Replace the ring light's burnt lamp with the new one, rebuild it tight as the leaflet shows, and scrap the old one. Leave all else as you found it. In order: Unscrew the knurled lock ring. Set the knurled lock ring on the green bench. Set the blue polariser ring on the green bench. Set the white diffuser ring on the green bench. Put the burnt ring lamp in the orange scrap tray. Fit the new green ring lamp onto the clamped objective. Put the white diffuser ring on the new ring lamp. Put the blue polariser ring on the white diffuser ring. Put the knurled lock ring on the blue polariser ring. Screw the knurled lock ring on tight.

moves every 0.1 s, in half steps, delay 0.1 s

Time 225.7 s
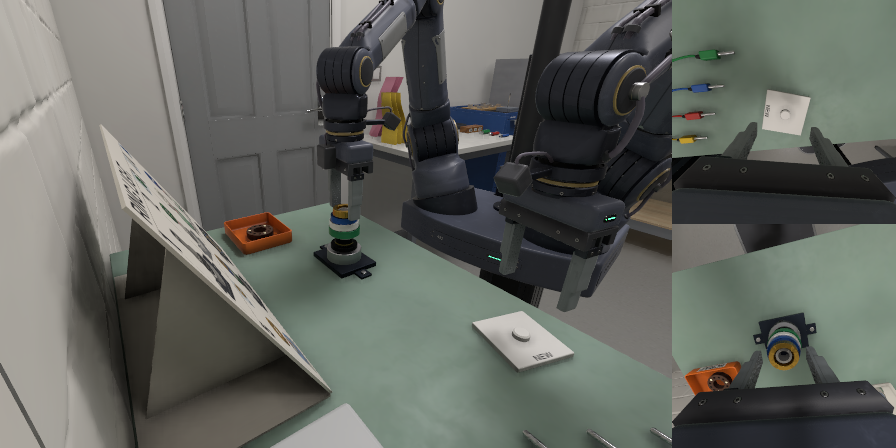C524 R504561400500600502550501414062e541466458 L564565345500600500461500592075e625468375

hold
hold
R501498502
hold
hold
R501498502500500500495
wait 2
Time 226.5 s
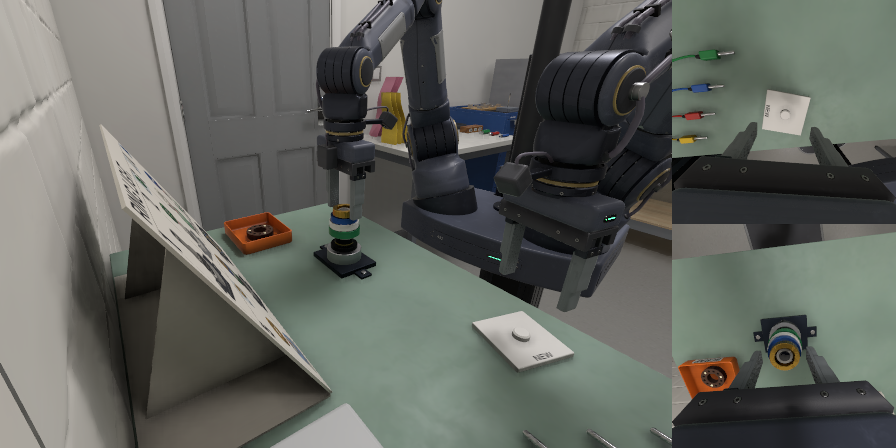C524 R504561400500600502555501417062e540466459 L564565345500600500461500592075e625468375

hold
R501500502498500501495
hold
R501498502500500500495
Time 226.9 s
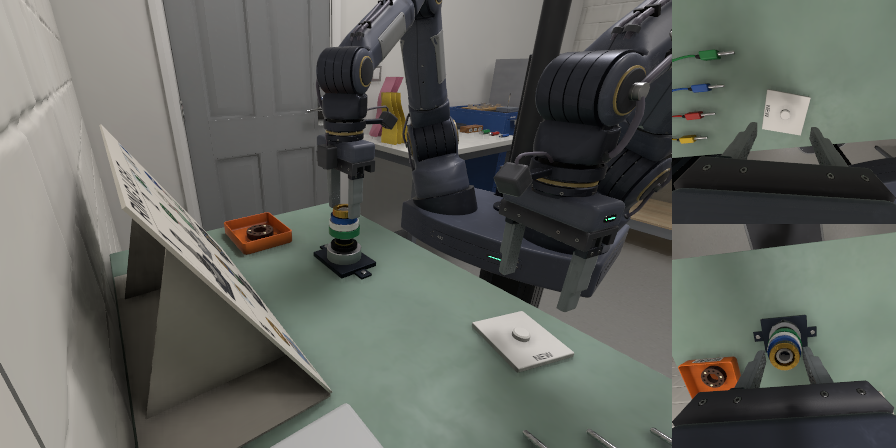C524 R504561400500600501555501417052e541466459 L564565345500600500461500592075e625468375

R501498502
R501498502500500500495
hold
R501500502500500500495
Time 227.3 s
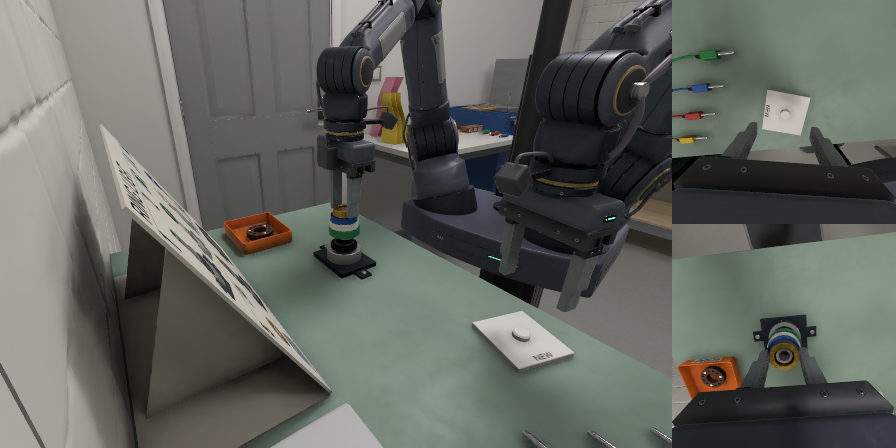C524 R504561400500600501555501417042e540466459 L564565345500600500461500592075e625468375

hold
R501500502500500500495
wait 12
R499498503
hold
hold
hold
R501498502500508500500
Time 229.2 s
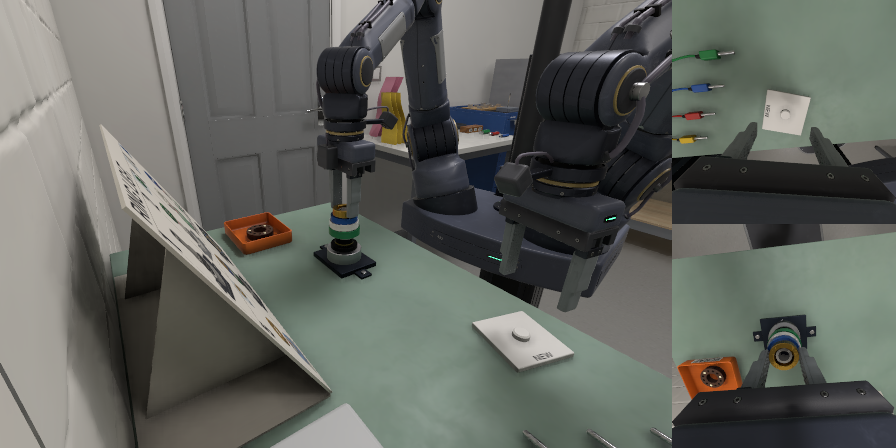C524 R504561400500600501555501417041e540466459 L564565345500600500461500592075e625468375

R501498502500536500500
R501498502500566500500
R501498502500582500500
R502498503500584500500
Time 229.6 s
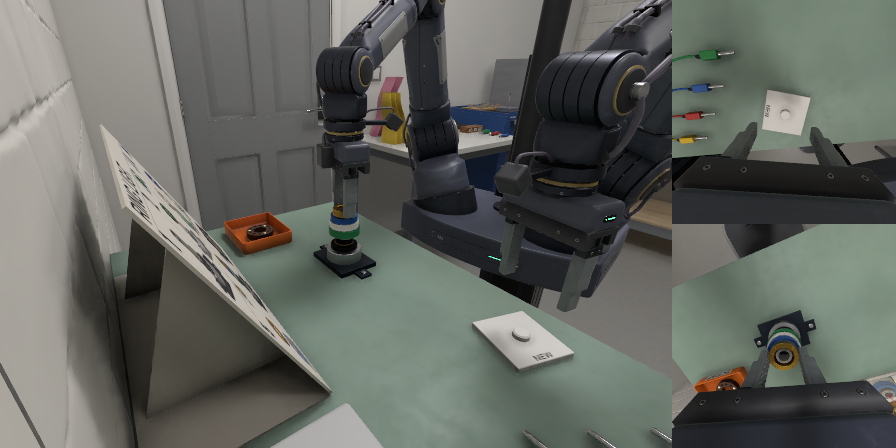C524 R504561400501600501520501402041e543466457 L564565345500600500461500592075e625468375

R502498503500586500500
R502498503500584500500
R501498502500586500500
R501498502500584500500
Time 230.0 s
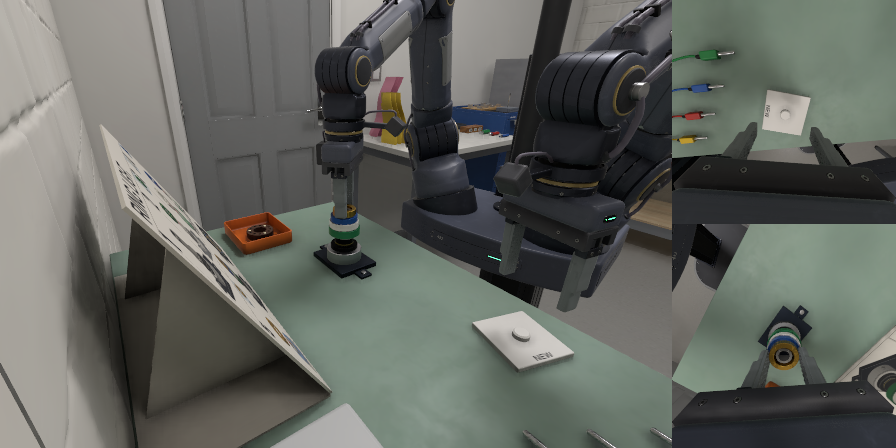C524 R504561400501600501468501405041e546466455 L564565345500600500461500592075e625468375

R501498502502582499500
R501498502502584499500
R501500502502584499500
R501500502500586500500
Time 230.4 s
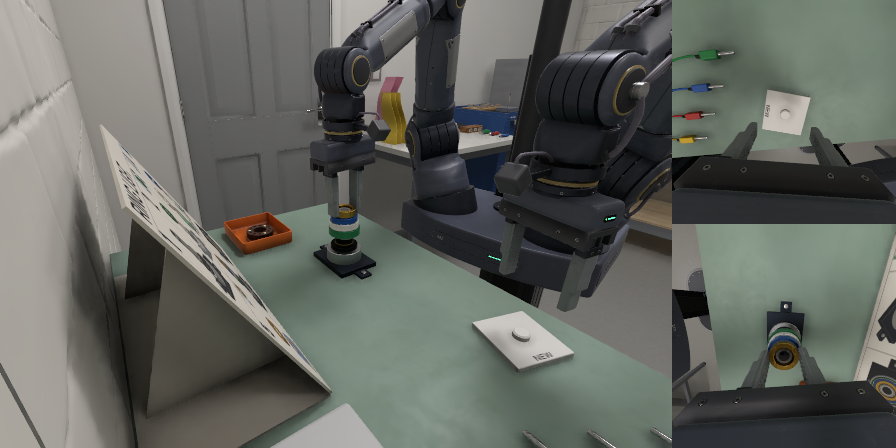C524 R504561400502600500416501445041e552467451 L564565345500600500461500592075e625468375

R501500502500584500500
R501500502500584500500
R501500502502584499500
R501500502502584499500
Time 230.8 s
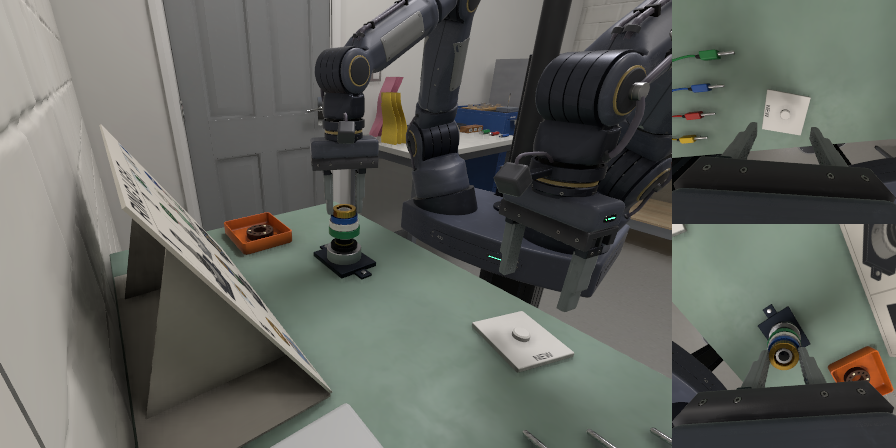C524 R504561400502600499400501495041e556468448 L564565345500600500461500592075e625468375

R501500502500584500500
R502498503500584500500
R502498503500578500500
R502498503500574500500
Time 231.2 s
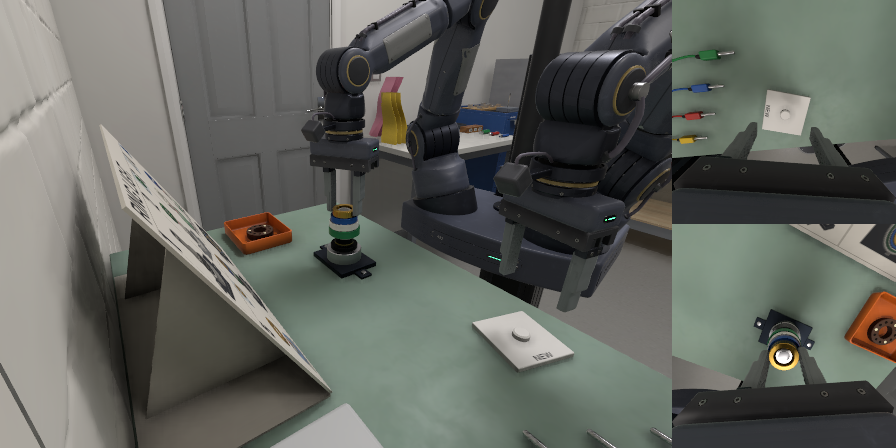C524 R504561400501600498414502551041e562470443 L564565345500600500461500592075e625468375

R502500503502572499500
R501498502502554499500
R501498502500528500500
hold
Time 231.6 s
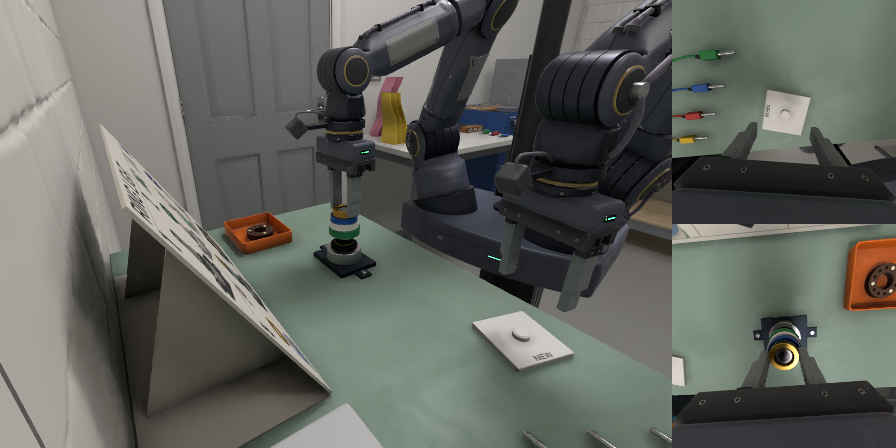C524 R504561400501600498444502583041e568474437 L564565345500600500461500592075e625468375

hold
R501498502500500500521
hold
hold
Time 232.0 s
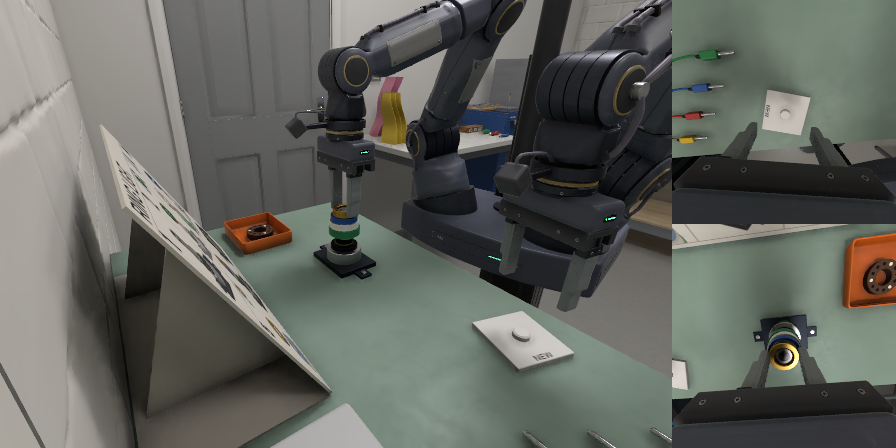C524 R505561400500600498445502584050e570476435 L564565345500600500461500592075e625468375

hold
R499500503
hold
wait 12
Re505506492
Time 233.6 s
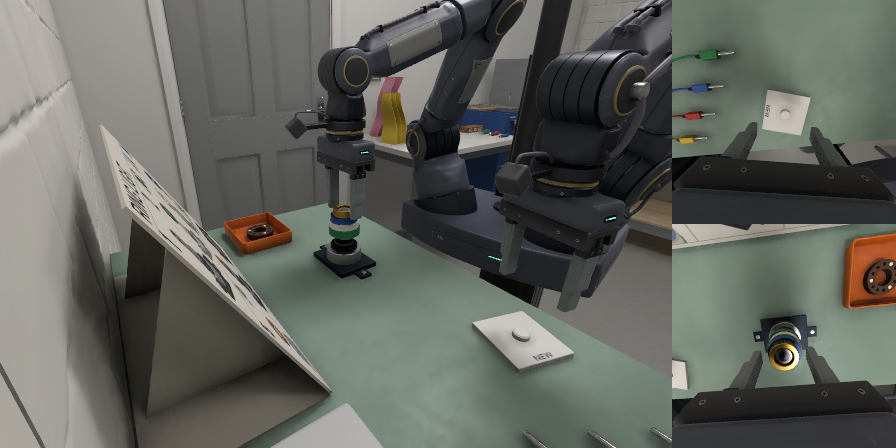C524 R504561400500600498445502584062e570476435 L564565345500600500461500592075e625468375

hold
R502498503503500501500
Re505508490
hold
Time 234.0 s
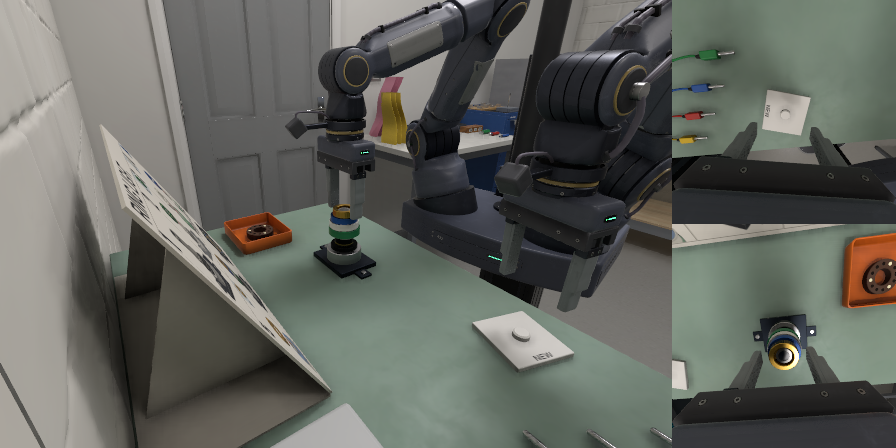C524 R505561400500600499445501584062e570476434 L564565345500600500461500592075e625468375

hold
hold
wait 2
R499498503500486500500
R499500503500462500500
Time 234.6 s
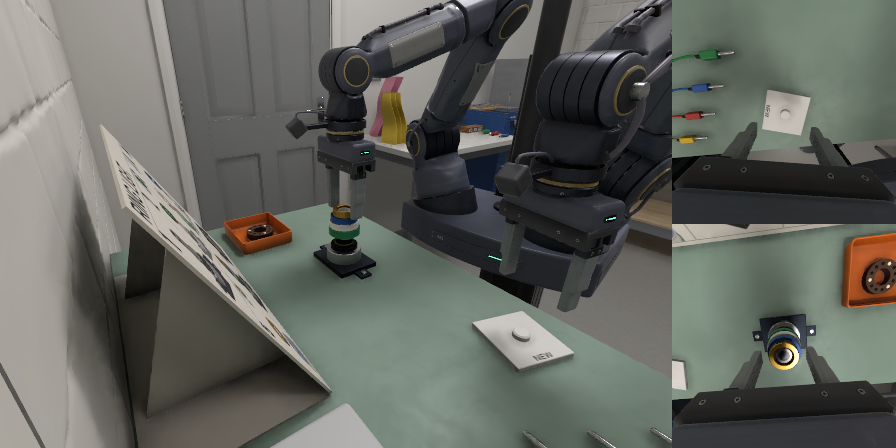C524 R505561400500600500443501582062e571477433 L564565345500600500461500592075e625468375

R501500502500442500500
R501498502500436500500
R501498502500434500500
R499498503500436500500
